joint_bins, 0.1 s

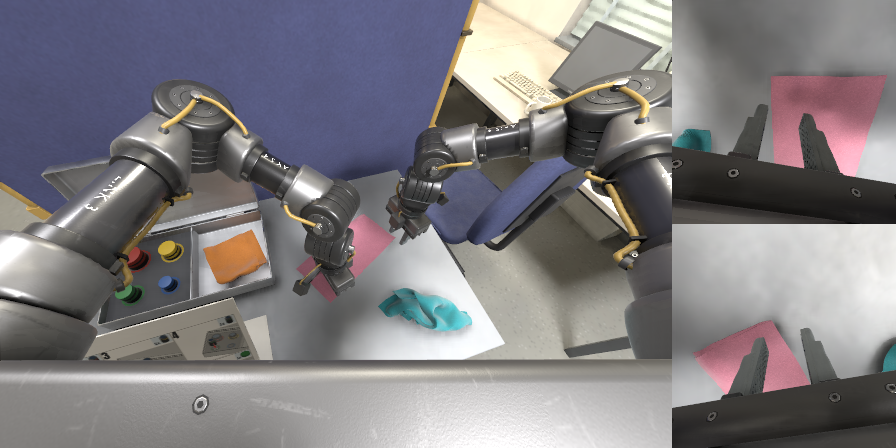R joints 90 22 -120 100 -58 -4 45, 496 -178 55, 1 3 -100, -86 -52 -2, 36. L joints 87 -4 -117 111 -65 -13 145, 354 4 57, 0 -3 -100, 85 52 -2, 35. Torso joints 787. Base. Head 0 56. Camera 121 0 670, 56 0 -83, 0 -100 0

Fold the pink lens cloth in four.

128 130 131 130 127 128 141 83 132 131 128 126 133 132 110 87 127 128 128 128 128 128
